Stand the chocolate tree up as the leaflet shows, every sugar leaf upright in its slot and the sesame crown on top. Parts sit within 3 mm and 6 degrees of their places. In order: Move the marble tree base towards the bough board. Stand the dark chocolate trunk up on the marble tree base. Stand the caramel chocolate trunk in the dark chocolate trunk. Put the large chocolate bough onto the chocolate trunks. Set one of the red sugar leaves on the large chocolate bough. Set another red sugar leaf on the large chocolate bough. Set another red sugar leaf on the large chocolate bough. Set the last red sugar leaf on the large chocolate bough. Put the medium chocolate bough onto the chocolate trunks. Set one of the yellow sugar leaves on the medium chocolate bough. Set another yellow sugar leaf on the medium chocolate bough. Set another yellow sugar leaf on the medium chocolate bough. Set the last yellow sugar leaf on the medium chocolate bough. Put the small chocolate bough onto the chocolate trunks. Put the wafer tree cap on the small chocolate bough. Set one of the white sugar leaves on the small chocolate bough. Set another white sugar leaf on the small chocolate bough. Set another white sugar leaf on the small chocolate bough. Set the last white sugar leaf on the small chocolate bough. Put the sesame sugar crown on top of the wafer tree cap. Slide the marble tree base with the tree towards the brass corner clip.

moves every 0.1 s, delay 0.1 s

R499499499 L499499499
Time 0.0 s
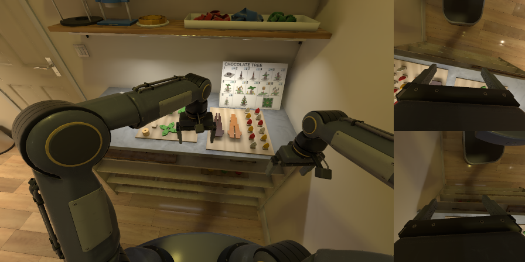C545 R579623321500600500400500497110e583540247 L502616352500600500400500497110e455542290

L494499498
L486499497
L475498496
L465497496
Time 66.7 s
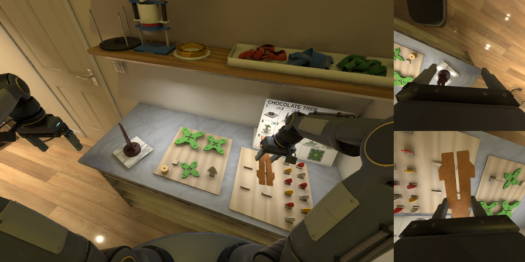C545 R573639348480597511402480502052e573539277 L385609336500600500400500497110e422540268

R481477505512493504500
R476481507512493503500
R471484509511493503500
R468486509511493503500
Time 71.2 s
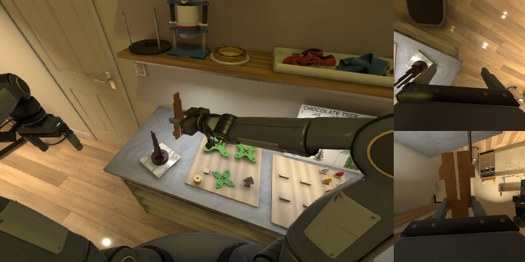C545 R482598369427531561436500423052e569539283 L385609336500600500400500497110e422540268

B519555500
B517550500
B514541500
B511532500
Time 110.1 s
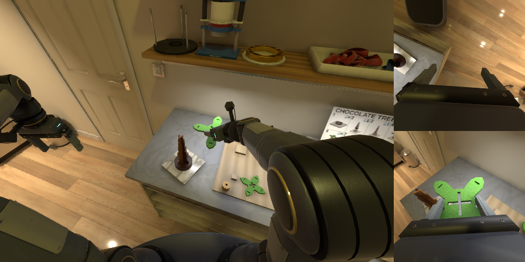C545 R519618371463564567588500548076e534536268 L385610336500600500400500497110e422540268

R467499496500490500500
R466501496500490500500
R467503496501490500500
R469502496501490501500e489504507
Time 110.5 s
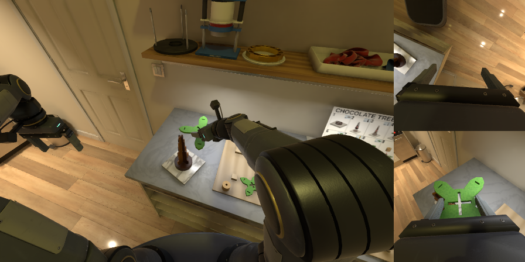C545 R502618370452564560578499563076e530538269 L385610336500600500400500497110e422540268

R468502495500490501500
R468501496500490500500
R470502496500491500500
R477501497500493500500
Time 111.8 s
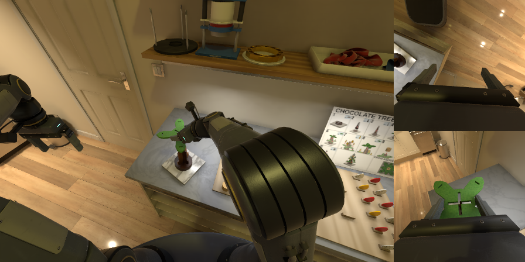C545 R483620368440564549563500577076e524540273 L385610336500600500400500497110e422540268

R502503501
R502502500
R501501500501501500500
hold
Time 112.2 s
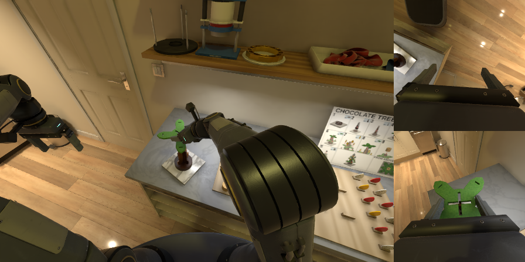C545 R483621368441564549564500577076e523541274 L385610336500600500400500497110e422540268

hold
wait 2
R502499498
R502501498
R502502499
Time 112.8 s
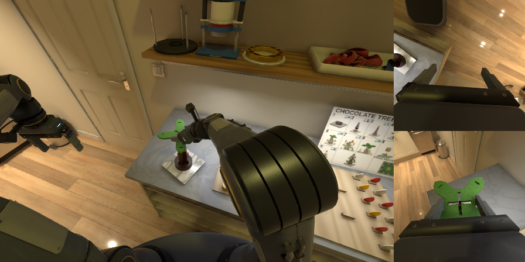C545 R483622368441564550564499577076e523541274 L385610336500600500400500497110e422540268

R502503499
R501503499
R501503499
R501503499
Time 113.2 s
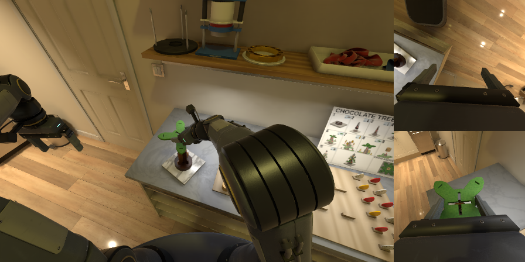C545 R483624368441564550564499577076e523541275 L385610336500600500400500497110e422540268

R501503499e496503502
R501503499
R501503498
R501503499
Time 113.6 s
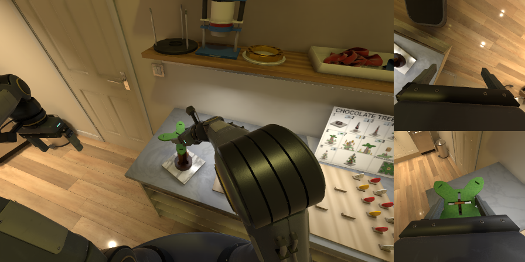C545 R483625368441564550564499577076e522542276 L385610336500600500400500497110e422540268

R502502499
R502501499
hold
hold
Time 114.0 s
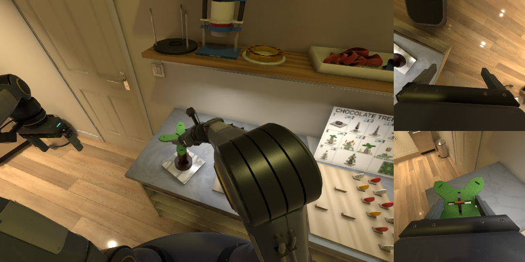C545 R483626368441564550564499577076e522542276 L385610336500600500400500497110e422540268

hold
R501501499
R501503499
R501505499499500501500
R501505499
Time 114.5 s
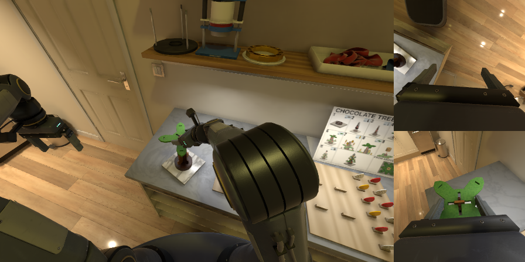C545 R483628368441564549564500577076e521542277 L385610336500600500400500497110e422540268

R501505499
R501505498
R502505498
R502505499
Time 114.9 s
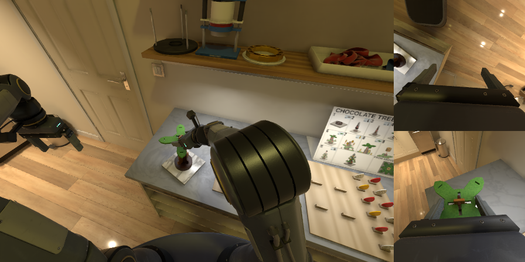C545 R483630368440564549564501577076e521543279 L385610336500600500400500497110e422540268

R501505499
R501505499
R501505499
R501504499
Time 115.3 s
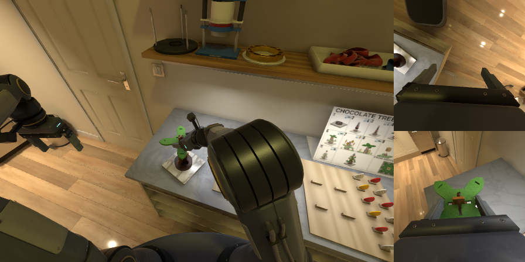C545 R483633368440564549564501577076e520544280 L385610336500600500400500497110e422540268

R501504499
R501505499
R501505499
R501505498
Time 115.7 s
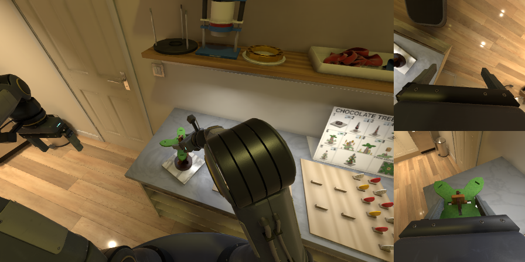C545 R483635368440564549564501577076e519545282 L385610336500600500400500497110e422540268

R501505498
R501505499
R501504499
R501504499e493504502
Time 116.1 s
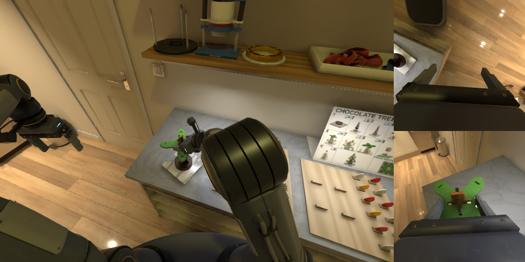C545 R483638368440564549564501577076e518546283 L385610336500600500400500497110e422540268

R502505499
R502505499
R502505499
R501505498
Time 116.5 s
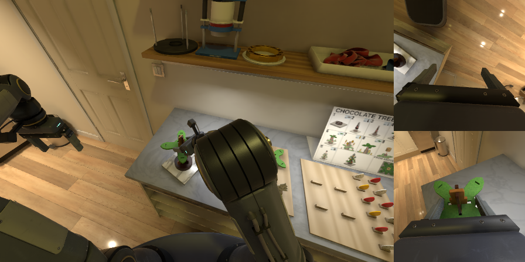C545 R483640368440564549564501577076e516547284 L385610336500600500400500497110e422540268

R501504498
R501504499
R501505499
R501505499
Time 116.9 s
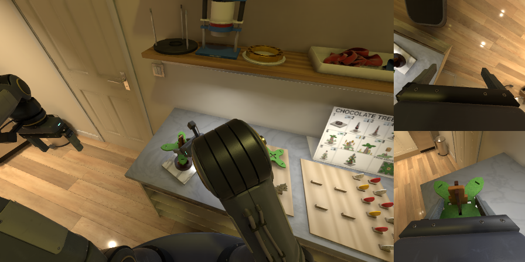C545 R483643368440564549564501577076e514549286 L385610336500600500400500497110e422540268

R501505499
R501504499
R501504499
R501505499
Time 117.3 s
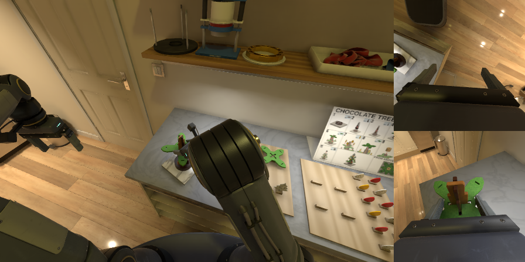C545 R483645368440564549564501577076e513550287 L385610336500600500400500497110e422540268

R501505499
R502505499
R501504499
R501504499
